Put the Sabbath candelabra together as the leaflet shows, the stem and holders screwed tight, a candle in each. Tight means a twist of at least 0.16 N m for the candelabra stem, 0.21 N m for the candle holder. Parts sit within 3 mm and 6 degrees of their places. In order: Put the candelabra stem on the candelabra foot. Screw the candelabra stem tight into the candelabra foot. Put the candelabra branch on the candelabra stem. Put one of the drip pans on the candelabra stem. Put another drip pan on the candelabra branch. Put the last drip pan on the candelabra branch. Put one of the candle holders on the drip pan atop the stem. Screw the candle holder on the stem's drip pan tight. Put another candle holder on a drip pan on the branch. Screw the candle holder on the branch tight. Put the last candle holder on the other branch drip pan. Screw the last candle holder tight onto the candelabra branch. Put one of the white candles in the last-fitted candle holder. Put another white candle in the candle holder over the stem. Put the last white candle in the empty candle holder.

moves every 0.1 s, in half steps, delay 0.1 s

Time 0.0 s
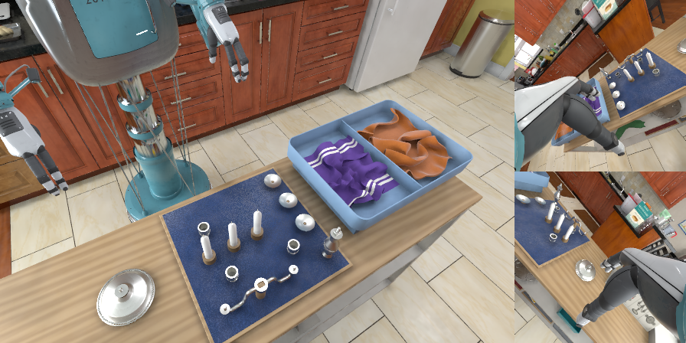C550 R393613348500600500565500424096t515488623i521606624m504606625e316593394 L480595420500600500435500576096t515512623i521394624m504394625e466600487

hold
R500494500 L500494500
R500480500e496476496 L500480500e488484495
R500464500e494456496 L500464500e478468495
R498456500e494446498 L498458500e476460497
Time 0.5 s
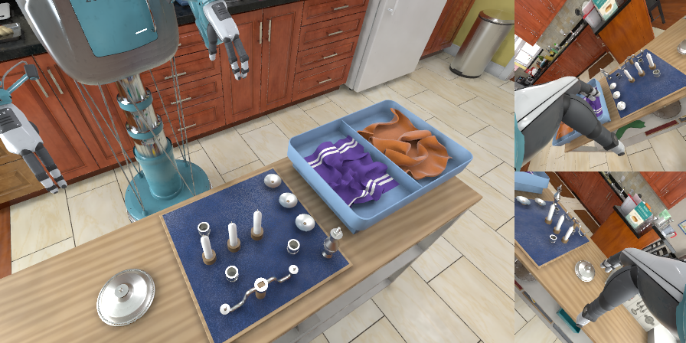C550 R393610348500600500565500424096t515488623i521606624m504606625e316591394 L480592420500600500435500576096t515512623i521394624m504394625e465599486

R500464500e494454500 L498464500e480464499
R502478500e494468498 L502478500e482478497
R502494500 L502494500e486494497
hold
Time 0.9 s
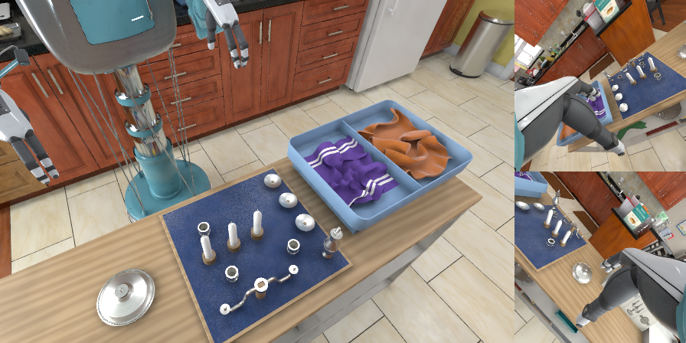C550 R393604348500600500565500424096t515488623i521606624m504606625e314581393 L480585420500600500435500576096t515512623i521394624m504394625e461591485

hold
hold
hold
B502502500
B507506501
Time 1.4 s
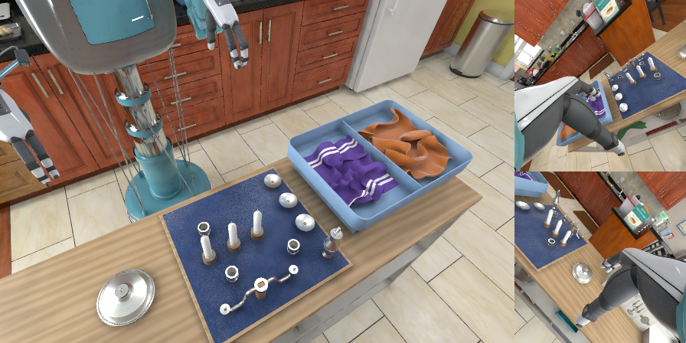C550 R393604348500600500565500424096t515488623i521606624m504606625e314581393 L480585420500600500435500576096t515512623i521394624m504394625e460592485

B514512502
B522519503
B530526503
B536531504
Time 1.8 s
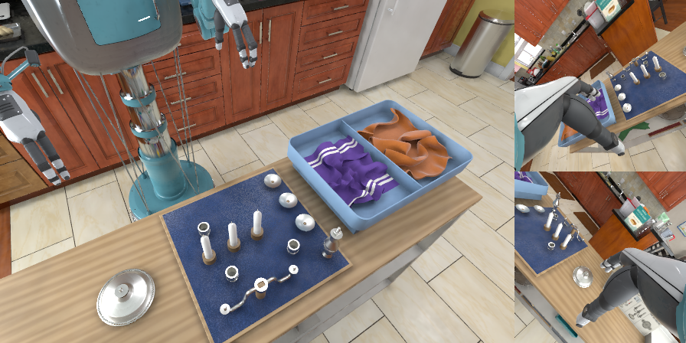C550 R398604347500600500565500424096t515488623i521606624m504606625e322581392 L485585419500600500435500576096t515512623i521394624m504394625e467592484

B541536504
B545539505
B548542505
B550543506
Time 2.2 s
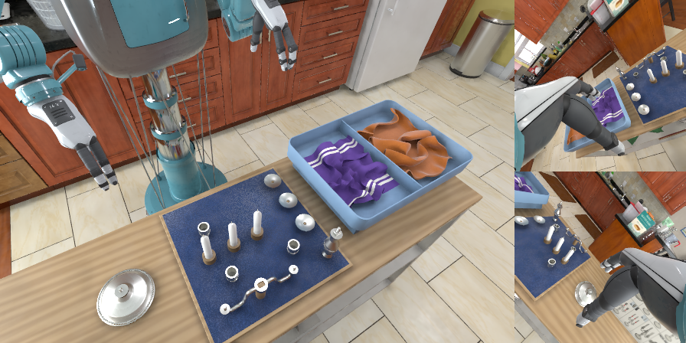C550 R422604344500600500566500425096t515488623i521606624m504606625e346581388 L508585417500600500434500575096t515512623i521394624m504394625e490592482

B551544506
B550544506
B548542505
B546539505
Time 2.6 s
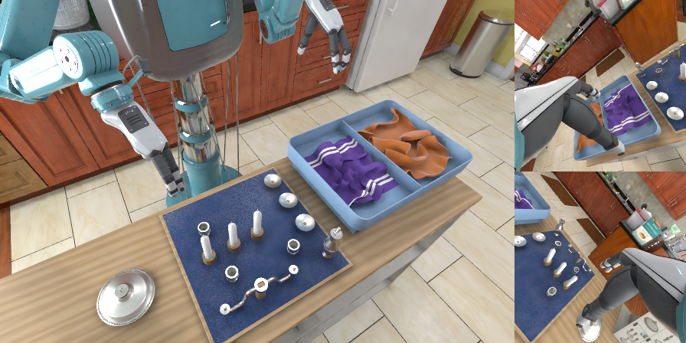C550 R457604340500600500568500426096t515488623i521606624m504606625e377581383 L542585415500600500433500574096t515512623i521394624m504394625e519592480

B542536505
B537532504
B531527503
B524521503
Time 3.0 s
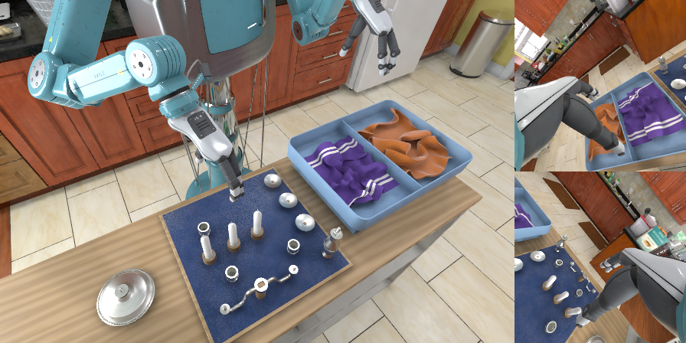C550 R484604337500600500569500427096t515488623i521606624m504606625e403581379 L568586414500600500432500573096t515512623i521394624m504394625e544592478

B516514502
B509508501
hold
R496500500
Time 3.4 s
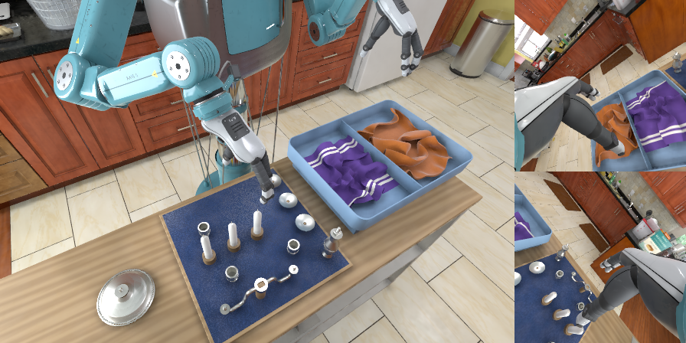C550 R495604337500600500569500428096t515488623i521606624m504606625e414581378 L579586413500600500431500572096t515512623i521394624m504394625e554592478

hold
hold
hold
hold
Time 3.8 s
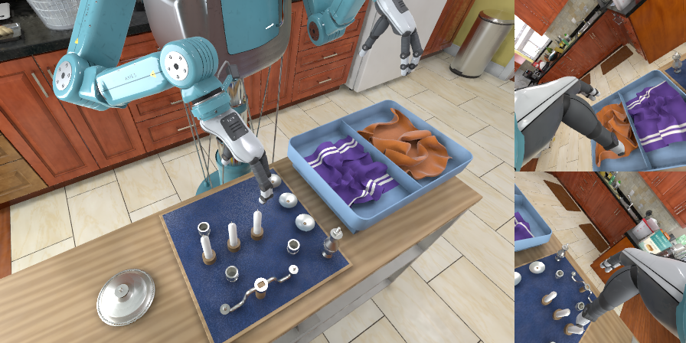C550 R494604337500600500569500428096t515488623i521606624m504606625e414581378 L578585413500600500431500572096t515512623i521394624m504394625e554592478

hold
Ri501500500m501500500
Ri502500500
Rm502500500
hold
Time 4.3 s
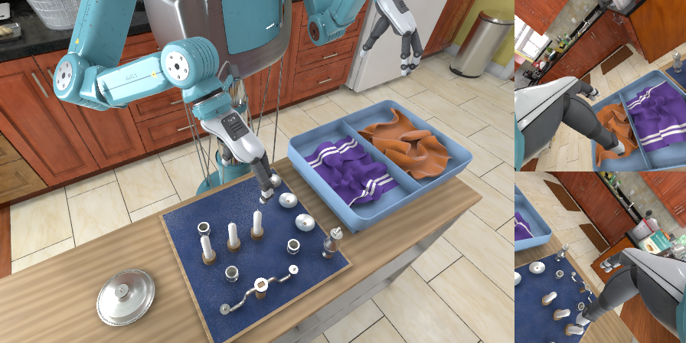C550 R495604337500600500569500428096t515488623i522605624m505606625e414581378 L578585413500600500431500572096t515512623i521394624m504394625e554592478

hold
Ri501500500
hold
R502502500t500502501i500495501m500498500
R520510497500498500500t500507501i500489501m500492500
R544520493500496500500t500512501i500486501m500488500
R571536490500492500500t500513501i500488500m500488500
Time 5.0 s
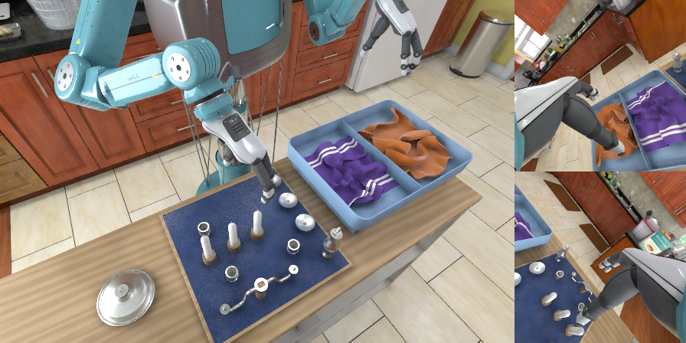C550 R496605336500600500570500428096t515490624i524600625m506604625e415582378 L578585413500600500431500572096t515512623i521394624m504394625e554592478

R593548488500490500500t500510501i500489500m500488500
R606554489500488500500t500505499i500489500m500488500
R612554491498488498500t500503498i500489500m500488500
R612554489498488498500t500507499i500495500m500488500
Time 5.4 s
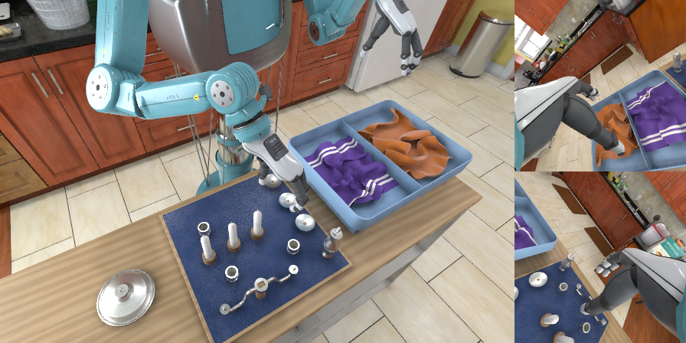C550 R514614334499600501574501433068t515504625i524584626m506588625e431585376 L578585413500600500431500572096t515512623i521394624m504394625e554592478

R610556489500488498500t500510500i500495500m500495500
R607554487500488498500t500511500m500495500
R599550486498488498500t500503500
R569546490498492498500t501514498i499491498m500490498
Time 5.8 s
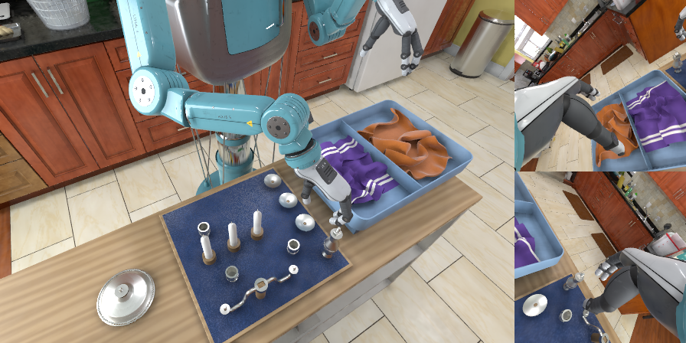C550 R537626332500600501580501440050t515513625i524577626m506578625e453584376 L578585413500600500431500572096t515512623i521394624m504394625e554592478

R536544494498496498500t500502500i500499500m500499500
R512530497t500508499i500496499m500497499
Rt499498501i501504501m500504501
R500502500500500500500
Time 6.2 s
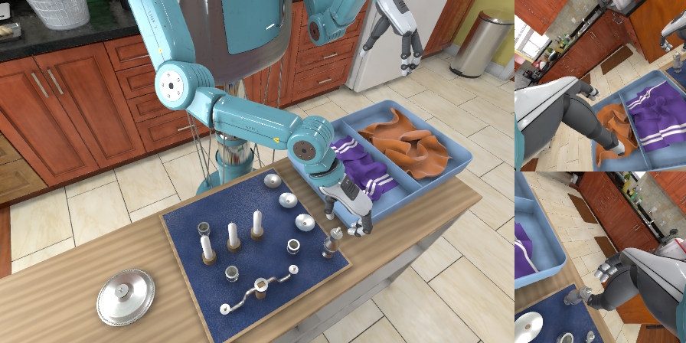C550 R547634330500600500582500443038t516520624i523572625m506572625e464582378 L578585413500600500431500572096t515512623i521394624m504394625e554592478

hold
hold
R498516500
R496534498t500502500i500498500m500498500
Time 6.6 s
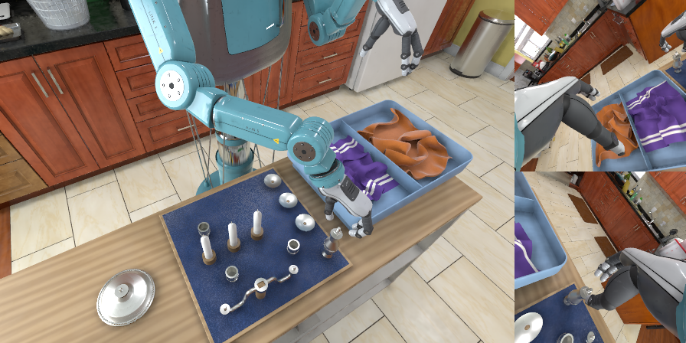C550 R547635330500600500582500443042t515519625i524575626m506575625e464582378 L578585413500600500431500572096t515512623i521394624m504394625e554592478

R496546500t500507499i500497499
R500544500t500502500i500498500
R500538500
R500528500t500498500
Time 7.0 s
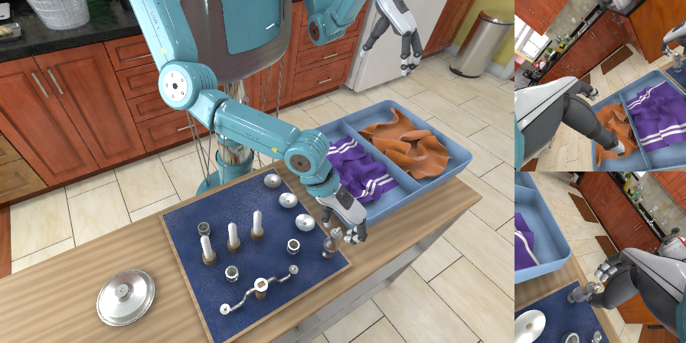C550 R547642330500600500582500443036t515522624i524573625m506574625e465582379 L578585413500600500431500572096t515512623i521394624m504394625e554592478

R500516500
R500506500
R500500500
Rt500503500i500497500m500497500
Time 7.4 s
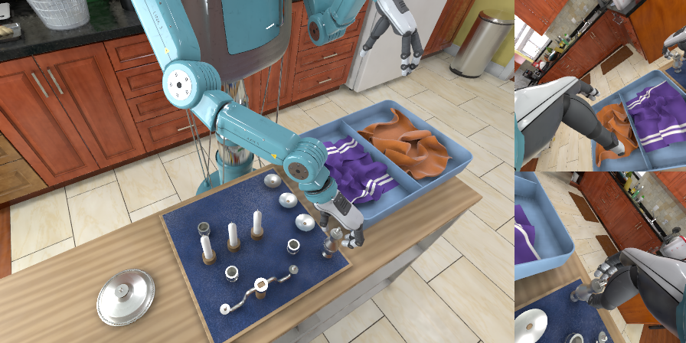C550 R547647330500600500582500443037t515521624i524573626m506573625e467582380 L578585413500600500431500572096t515512623i521394624m504394625e554592478

Rt500508500i500491500m500492500
Rt500504500i500498500m500498500
Rt501517496i499492498m500493498
Rt500502500i500496500m500496500
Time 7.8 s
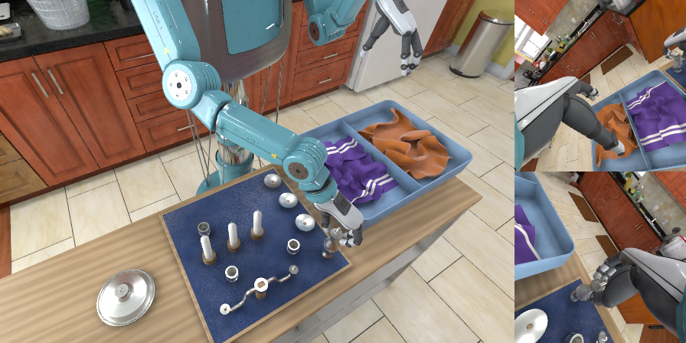C550 R547647330500600500582500443027t515526624i524568626m506569625e466582380 L578585413500600500431500572096t515512623i521394624m504394625e554592478

Rt500499500
Rt501510497i499494498m500495498
Rt503528489i498489495m500489494
Rt505540481i497483493m499484492
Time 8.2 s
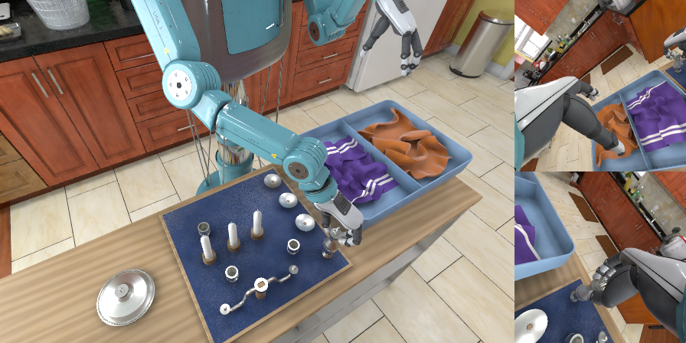C550 R547647330500600500582500443022t515528624i524564625m506565625e466582380 L578585413500600500431500572096t515512623i521394624m504394625e554592478

Rt504537482
Ri497481493m499482492
hold
Rt504535483
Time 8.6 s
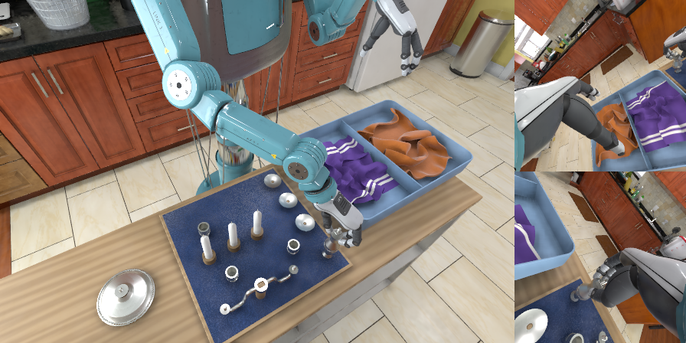C550 R546647330500600500582500443019t516532623i523565625m504566624e466582380 L578585413500600500431500572096t515512623i521394624m504394625e554592478

hold
hold
R498476498
R496452496
R488434495
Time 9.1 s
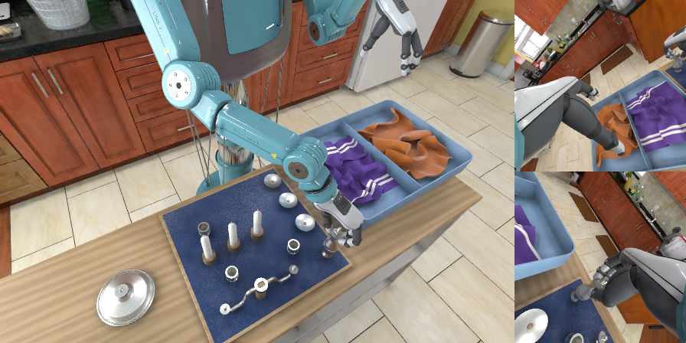C550 R546645330500600500582500443019t516532623i523565625m504566624e466583380 L578585413500600500431500572096t515512623i521394624m504394625e554592478

R472430494500502500500
R433446486500512500500
R394470476500520500500
R374488474500522500500t503535483m501482492
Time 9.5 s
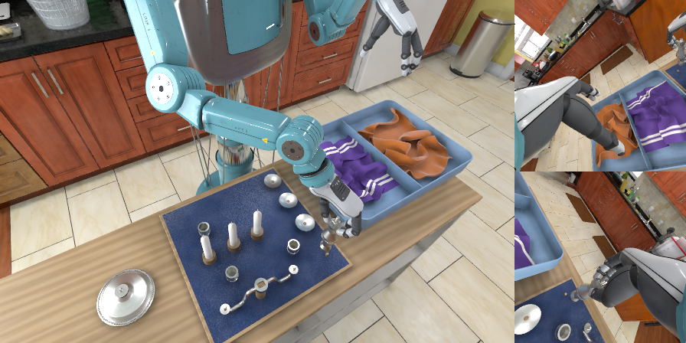C550 R542633329500600500581499442019t516532623i523565625m504566624e456584377 L578585413500600500431500572096t515512623i521394624m504394625e554592478

R374492476500522500500
R376494478502520502500
R376494476502520502500
R374494472500520500500
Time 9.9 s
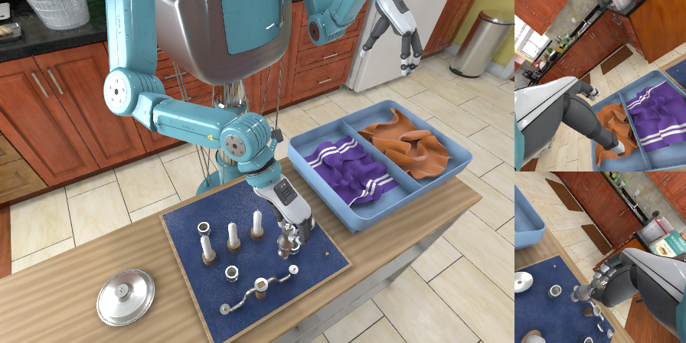C550 R513630323500600500570500429019t516532623i523565625m505566624e434587378 L578585413500600500431500572096t515512623i521394624m504394625e554592478

R372494470500520500500
R374496472500520500500t502535484
R376498474500520502500
R378500475500520502500
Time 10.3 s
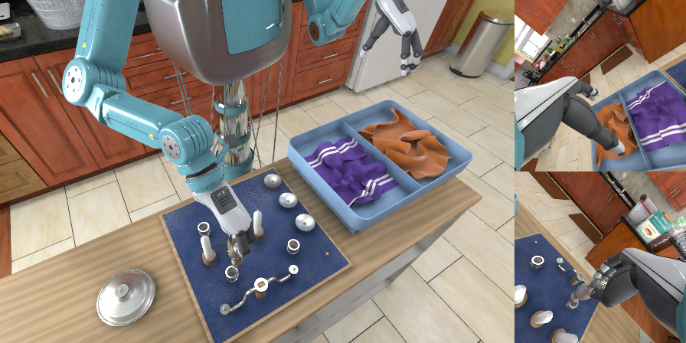C550 R490629318501600500560499420019t516532623i523565625m505566624e414583380 L578585413500600500431500572096t515512623i521394624m504394625e554592478

R378500475500520500500
R374500478500520500500t502533484i498482493m501482492
R370502478500520502500t502532485i498483494m501483492
R372502476500520502500t502531486m500483493
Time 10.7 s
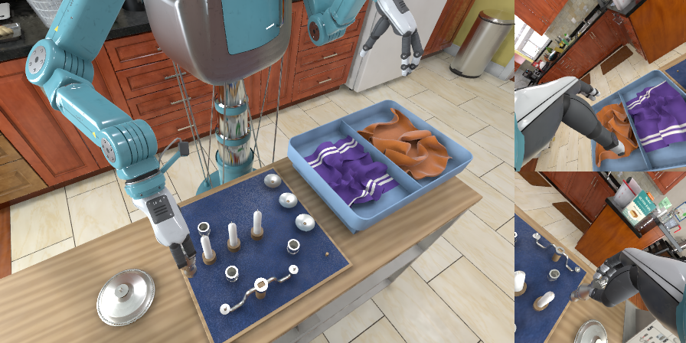C550 R464629312501600500548499412019t515532623i523565625m505566625e397577385 L578585413500600500431500572096t515512623i521394624m504394625e554592478

R376502476500520500500i497484495m499483493
R382502475500520500500t503530487i497485495
R392504479500518502500t503529488m500483493
R429518484500512502500t503528488m500484493
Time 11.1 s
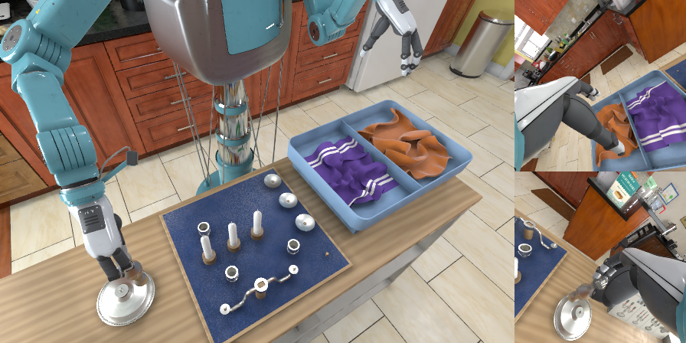C550 R437630308501600500535499406019t514532623i524564625m506567625e387571391 L578585413500600500431500572096t515512623i521394624m504394625e554592478

R465532492500508502500i498486495
R492524497t503527489m499485494
R500508500
R502500502500500500500
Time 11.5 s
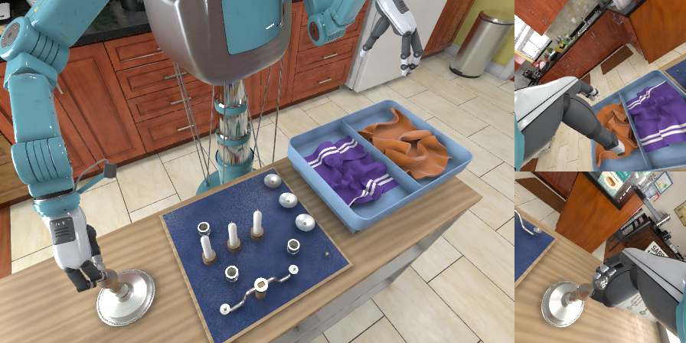C550 R424634305500600500527500404019t514531623i524564625m507567625e387571392 L578585413500600500431500572096t515512623i521394624m504394625e554592478

hold
hold
Rt504528488m500484493
R500498500
hold
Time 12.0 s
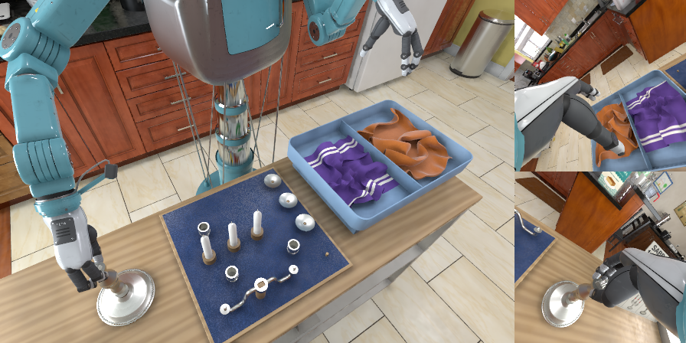C550 R424635305500600500527500404019t514531623i525564625m507567625e387571392 L578585413500600500431500572096t515512623i521394624m504394625e554592478

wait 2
R500500502t505529488i497486495
R500502504498500500500
R498504504
R498504502
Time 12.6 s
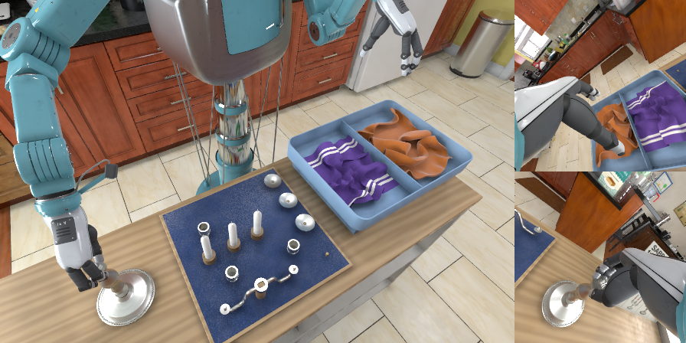C550 R424635305500600499527499404019t515531623i525564625m507567625e387571392 L578585413500600500431500572096t515512623i521394624m504394625e554592478

R500504500
R500506498
R500506500
R500506500
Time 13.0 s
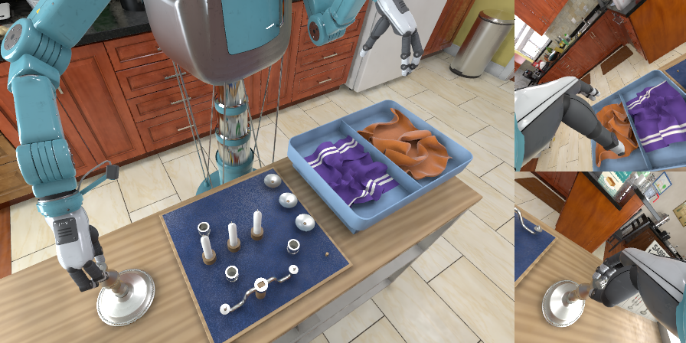C550 R424636305500600499527499404019t515531623i525564625m507566625e387572392 L578585413500600500431500572096t515512623i521394624m504394625e554592478

R500504500
R500504500
R500504500
R500506500
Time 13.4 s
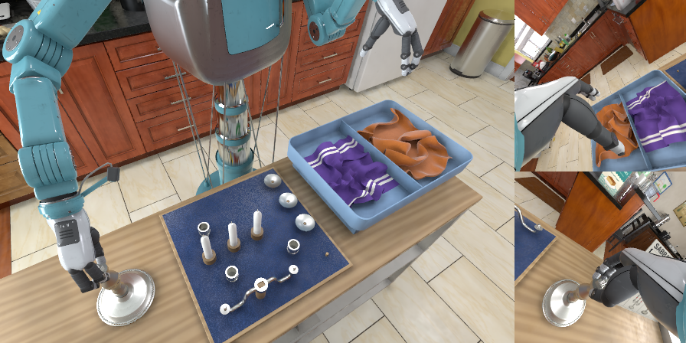C550 R424637305500600499527499404019t515531623i525564625m507566625e387572393 L578585413500600500431500572096t515512623i521394624m504394625e554592478

R500504498
R500498500t505529488
hold
hold
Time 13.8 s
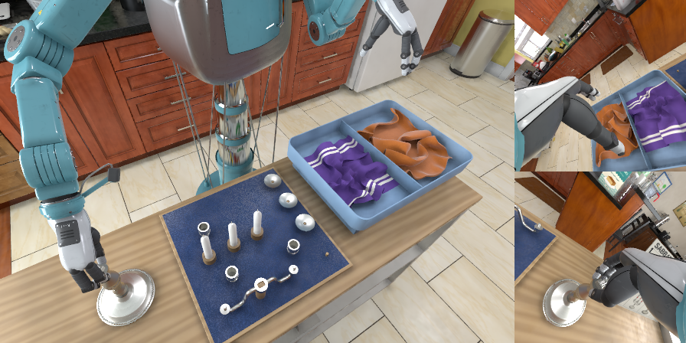C550 R424638305500600499527499404019t515531623i525564625m507566625e388573393 L578585414500600500431500572096t515512623i521394624m504394625e554592478

hold
hold
hold
R500500500500542500500t506533485i496484494m498483492
R502500498500586502500t506535483i496482493m498481491
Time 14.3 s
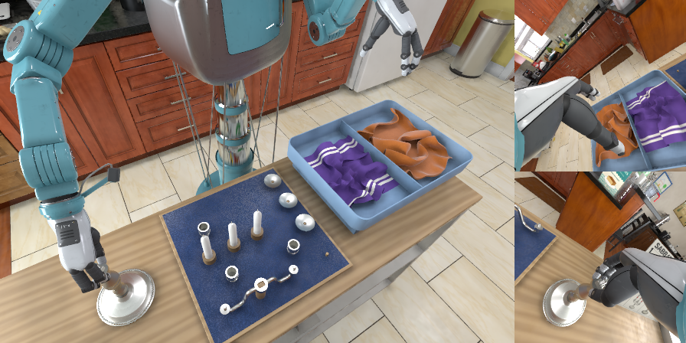C550 R424638305500600499527499404019t515531624i525564625m507566625e387572393 L578585413500600500431500572096t515512623i521394624m504394625e554592478

R502500498500608502500t506536482
R500500496498612500500i497481493
R500500496498612500500
R500500498500612502500
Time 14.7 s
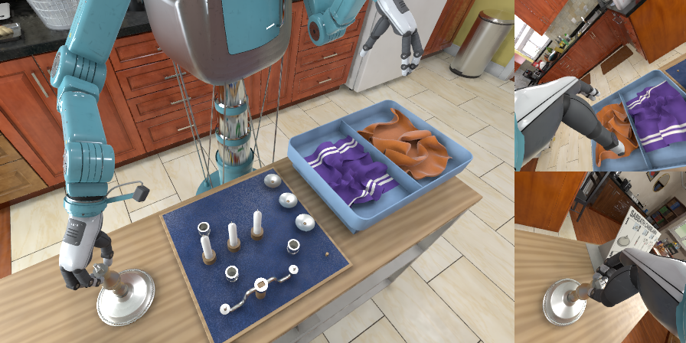C550 R424638305500600500459500409019t517531624i524564625m505565624e403587394 L578585413500600500431500572096t515512623i521394624m504394625e554592478

R500500496500612502500
R498502496500612502500t502530488i498485495m500486494
R498502498500612502500t501512496i499494498m500495498
R498502498502602502500t500499500i500501500m500501500
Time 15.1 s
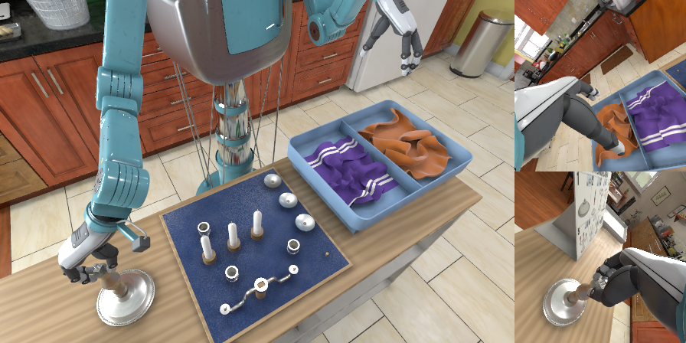C550 R424638304500600500406500467019t517531624i524564625m505565624e427590383 L578585414500600500431500572096t515512623i521394624m504394625e554592478

R500500500502534500500i500502500m500501500e522478471
R498498502500454500500t501499500i500502500m500502500
R496498504498406500500t501499500i500502500m500501500
R498498504498390500500t500495500i500505500m500505500
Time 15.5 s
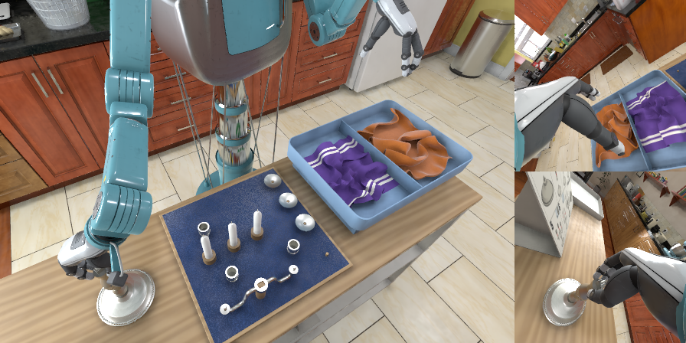C550 R424638304500600501400500500023t517529624i524566625m505567625e433587378 L578586413500600500431500572096t515512623i521394624m504394625e554592478

R498500502500384500500t498493500e386510569
R498500500502382500500t497493500i500504500m501503500
R498500500502382498500t498497500
R498500500500384498500m501501500e389446527
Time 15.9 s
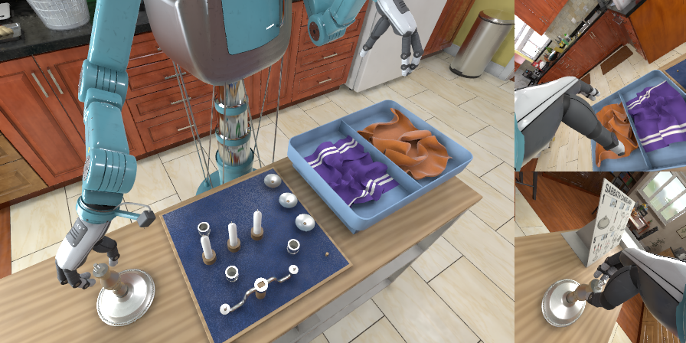C550 R424638305499600500438500421035t517522624i524571625m505571625e411590392 L578585413500600500431500572096t515512623i521394624m504394625e554592478

R498498500500390498500
R498500500500398498500
R498500498500406498500t499503501i500498501m500498501
R496500498500416498500t499509501i500493501m500492501
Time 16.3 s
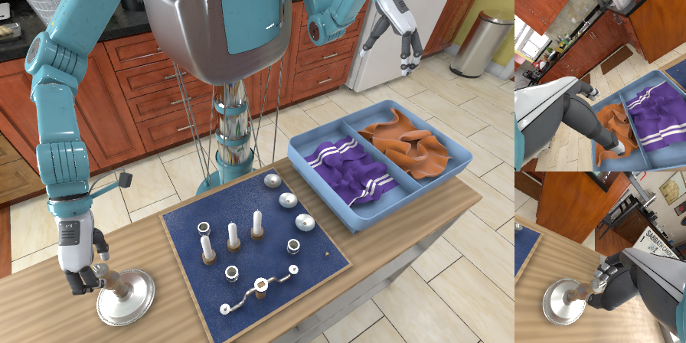C550 R424638305499600501514501401036t516521624i524572625m506572625e391577394 L578585413500600500431500572096t515512623i521394624m504394625e554592478

R496498496500426498500t500501500i499500500m500500501e490454463
R494498496500428498500t501514497i499493498m500493498
R496498496500424498500t500505500i500495500m500496500
R498498498500418498500t500503500i500496500m500495500
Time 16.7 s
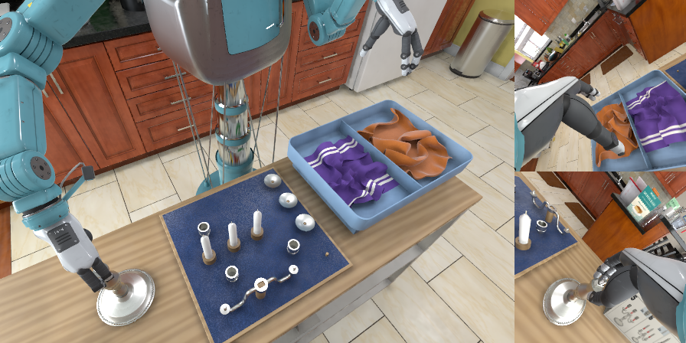C550 R423638305499600501566501424027t515527624i523568625m506569625e387567386 L578585413500600500431500572096t515512623i521394624m504394625e554592478

R502498498500434498500t500506498i500497499m500497499
R500502500500496500500t502523491i498490496m499490495
R498502502500556502500t504537483i498483494m499484492
R500500504500580502500t504538481i497482493m499484492e449488547
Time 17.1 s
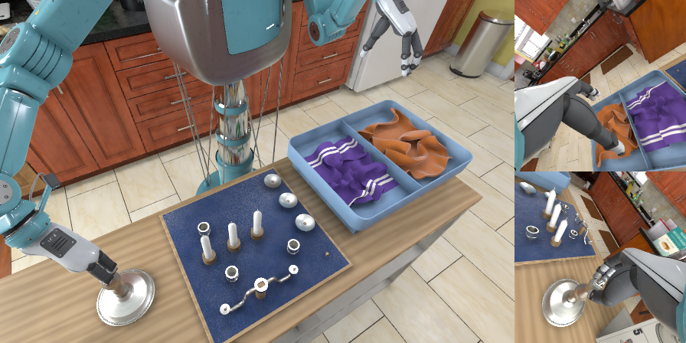C550 R423638304500600501588500452021t516529624i524566625m506564625e394568380 L578586413500600500431500572096t515512623i521394624m504394625e554592478

R502498502498580500500t505537482i497480493m500482492e471510548
R504498502498578498500e495540550
R504498500498582498500
R502498500500590500500e538570538
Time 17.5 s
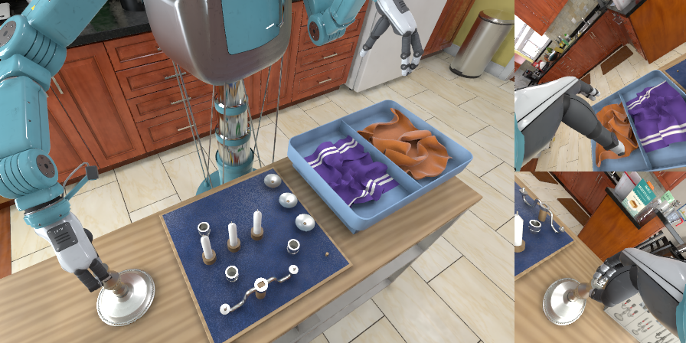C550 R423638305500600501554501416019t515532623i524566625m506564625e387570390 L578585413500600500431500572096t515512623i521394624m504394625e554591478

R502498498500598502500
R502498498498606502500t506535484i497482494m498483493
R502498498498614502500t506534484
R502498498498618500500t506533485i497483494m499484493
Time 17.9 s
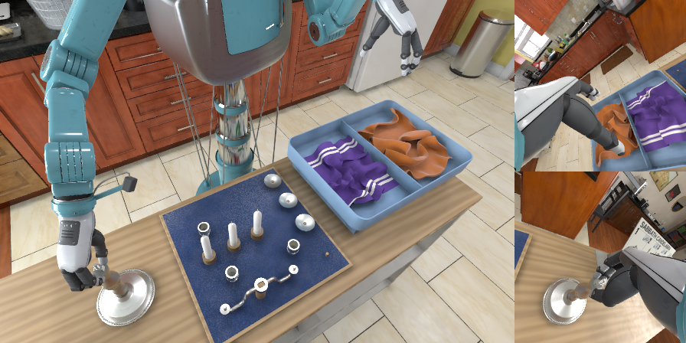C550 R423638305500600501491501400019t514531624i524566625m507564625e399585396 L578585413500600500431500572096t515512623i521394624m504394625e554592478

R502498496500618502500t506532486m500485494
R500498496500618502500t506531487i498484495m500486494
R500498496500618502500t504523492i498489497m499490496
R500500496500618502500t501507498i499497499m500497499e599456414
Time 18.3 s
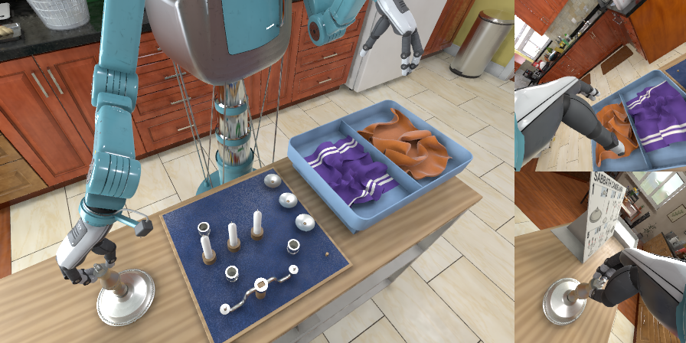C550 R424638305501600500420501440019t514531624i524565625m507564625e423592388 L578585414500600500431500572096t515512623i521394624m504394625e554592478

R500498496500596502500t500500499i499501500m500501500
R500498498500514502500t501499500i500502500m500501500
R498500498500432502500t501499500i500503500m500502500
R498500502500390502500t501499500i500503500m500502500
